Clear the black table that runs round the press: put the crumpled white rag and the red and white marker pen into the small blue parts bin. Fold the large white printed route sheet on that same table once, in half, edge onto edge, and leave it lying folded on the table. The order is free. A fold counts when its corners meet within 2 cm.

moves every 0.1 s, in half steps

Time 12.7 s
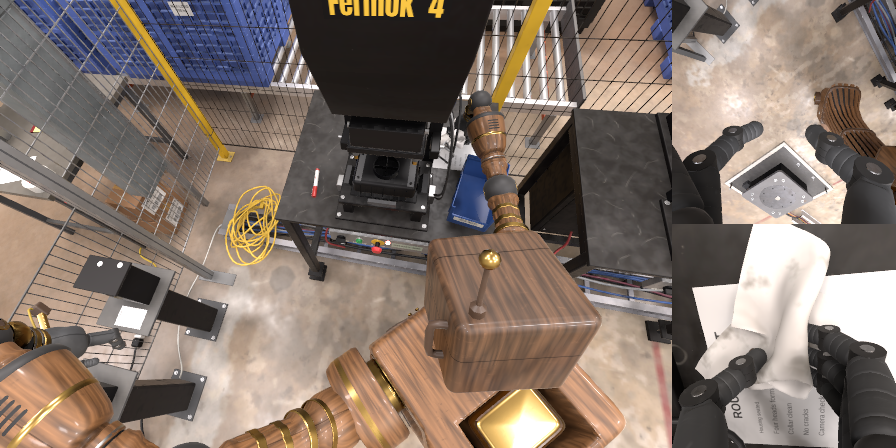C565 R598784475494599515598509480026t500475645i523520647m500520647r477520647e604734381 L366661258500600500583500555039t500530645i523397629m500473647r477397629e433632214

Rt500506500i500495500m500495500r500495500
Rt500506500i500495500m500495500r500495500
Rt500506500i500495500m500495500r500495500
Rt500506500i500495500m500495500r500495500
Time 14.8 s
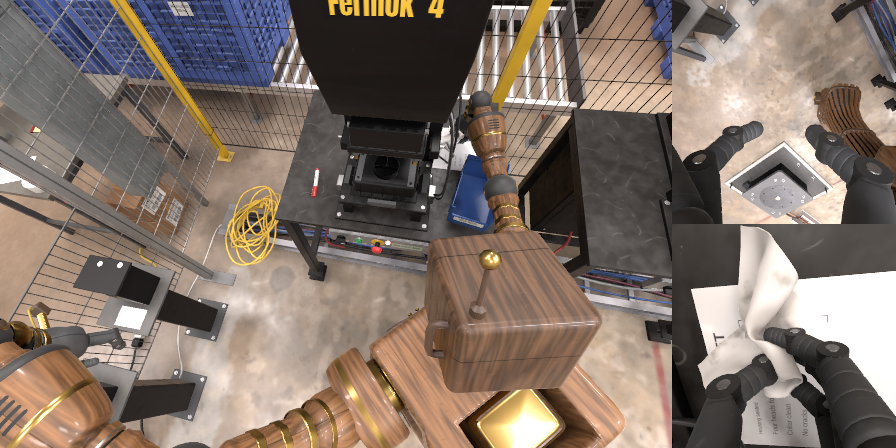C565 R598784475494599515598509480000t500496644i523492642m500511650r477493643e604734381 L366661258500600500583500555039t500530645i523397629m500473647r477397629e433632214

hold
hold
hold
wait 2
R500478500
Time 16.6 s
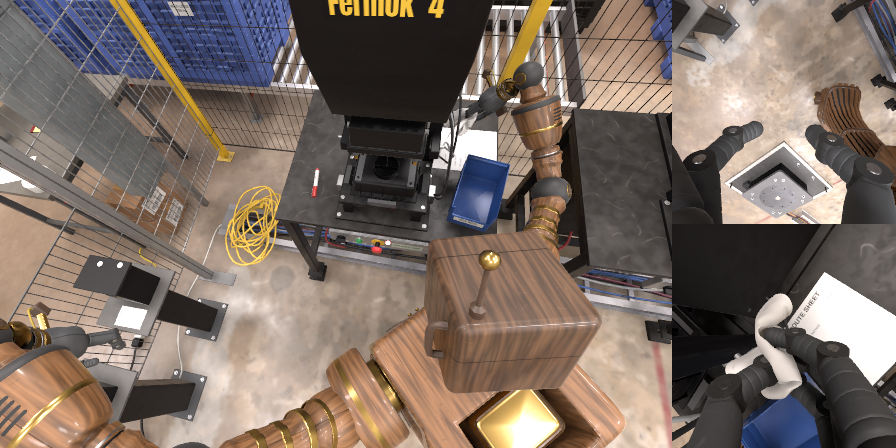C565 R591727453454586522581530551000t500497644i523492642m500512650r477493643e637724371 L366661257500600500583500555039t500530645i523397629m500473647r477397629e433632214

R498432424492450530500
R509480419487450519500t500513493
R514534416483452506500
R516574420482456495500
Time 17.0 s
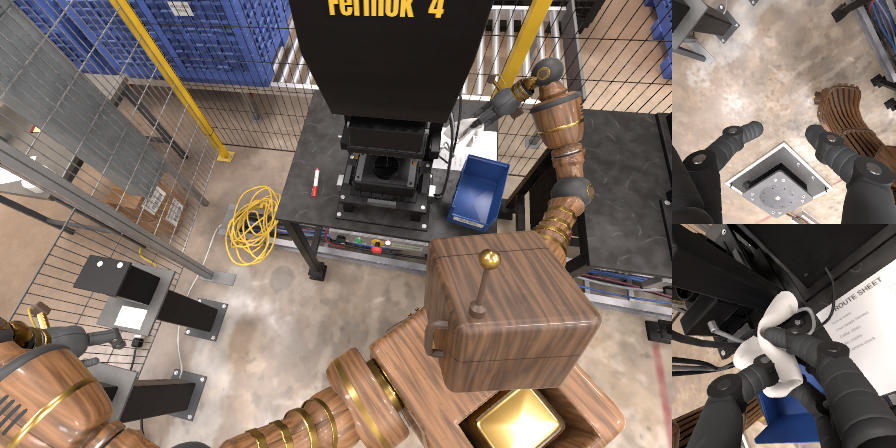C565 R591722435440580495553544572000t500497644i523492642m500512650r477493643e646718366 L366661258500600500583500555039t500530645i523397629m500473647r477397629e433632214

R518592424484462490500
R521600426484468485500
R523604430484474481500
R522604433485476478500
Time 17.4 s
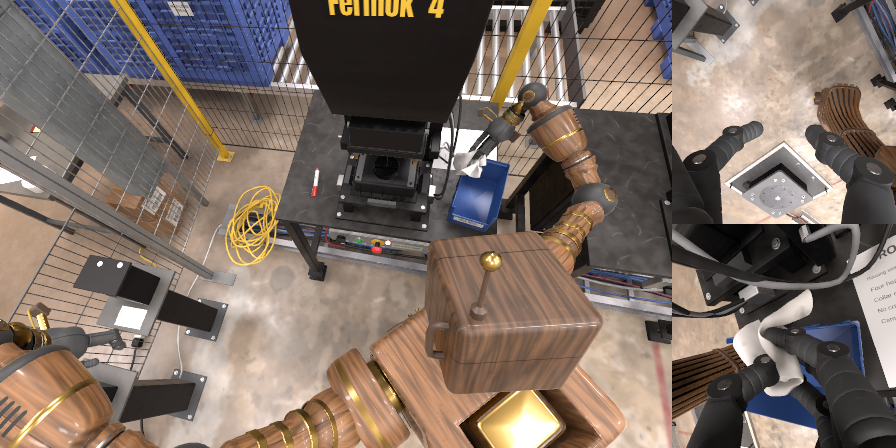C565 R595743418453584473540547579000t500497644i523492642m500512650r477493643e656713358 L366661257500600500583500555039t500530645i523397629m500473647r477397629e434632214

R519602432487476477500
R517594437488476479500
R514582445490480483500
R509560458492486488500
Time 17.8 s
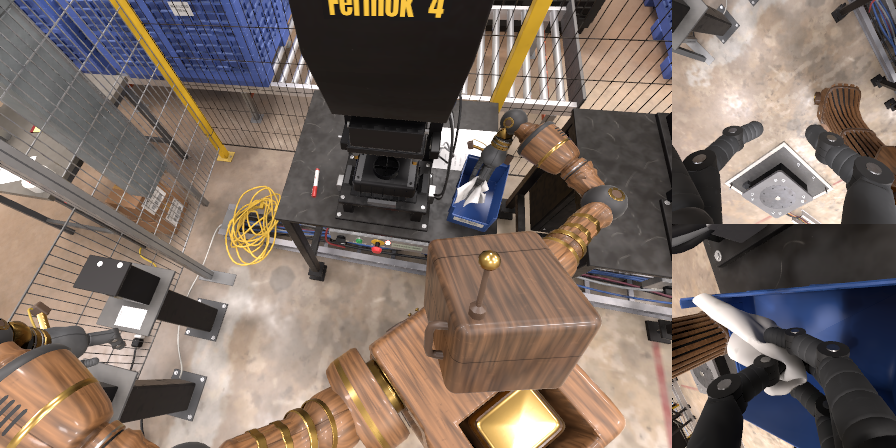C565 R599764405472587459533549581000t500497644i523492642m500512650r477493643e659713355 L366661258500600500583500555039t500530645i523397629m500473647r477397629e433632214

R507538472494490492500 L501498497
R503518488
R501506497499498498500 L499500498
hold
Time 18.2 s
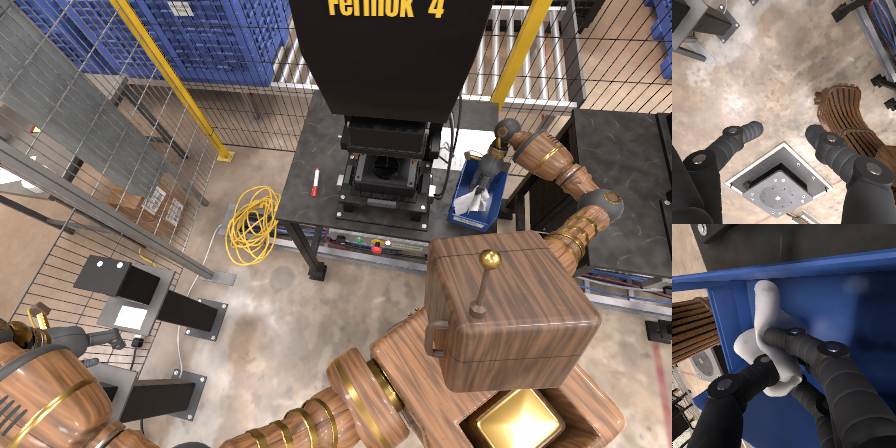C565 R601769401478586455531550581000t500497644i523492642m500512650r477493643e658717354 L366661258500600500583500555039t500530645i523397629m500473647r477397629e433632214

L500500500
R500498500
hold
hold
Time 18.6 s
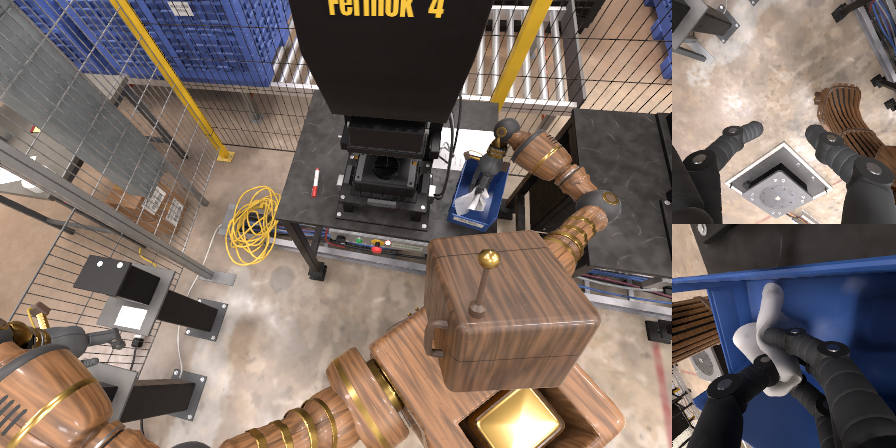C565 R600769401478586455531550581000t500497644i523492642m500512650r477493643e658718354 L365661258500600500583500555039t500530645i523397629m500473647r477397629e433632214

R503498497
R503496497
R500498500
R496500502
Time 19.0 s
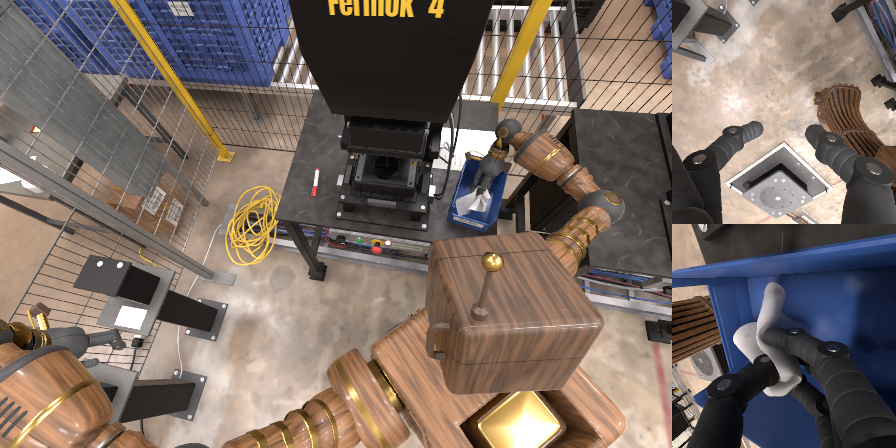C565 R601769400478587455531550581000t500497644i523492642m500512650r477493643e659717354 L366661257500600500583500555039t500530645i523397629m500473647r477397629e433632214

hold
R498500501
Rt500508495i500504502m500484493r500503501
Rt500493499i500517504m500498496r500516503
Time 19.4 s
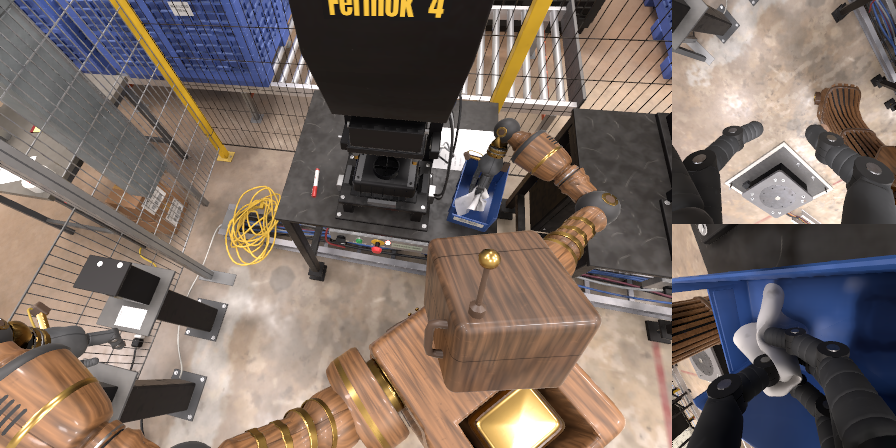C565 R600769401478587455531550581000t500497644i523493642m500512650r477493643e658718354 L365661258500600500583500555039t500530645i523397629m500473647r477397629e433632214

Rt500478501i500529504m500510496r500528504
Rt500477502i500531503m500515497r500531503 L501500502
Rt500475502m500517499
Rt500486501i500513500m500511500r500513500
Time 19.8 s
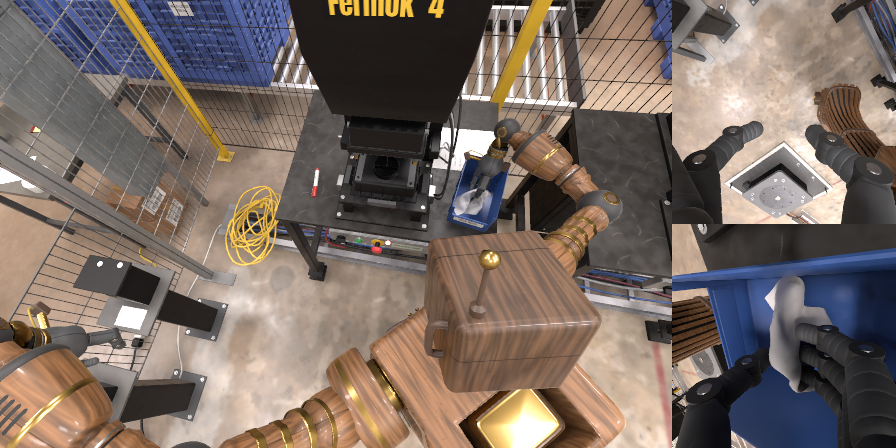C565 R600769401478586455532550581028t500478645i523522647m500523647r477522647e658717354 L366661258500600500583500555039t500530645i523397629m500473647r477397629e433632214

Rm500505500r500506500
hold
Ri500501500
hold
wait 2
